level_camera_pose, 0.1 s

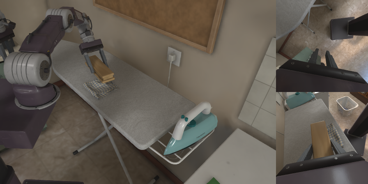R -191 597 955, 36 77 -53, -83 0 -56, 69. L -628 533 937, 1 100 0, -36 0 -93, 30. Camera 1554, 1 62 79, 100 -2 0
R452649489536577447417500444069 L343633484501600500464500407030

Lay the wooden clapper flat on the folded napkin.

R454649481523577440407500464059 L343633484500600500464500407030
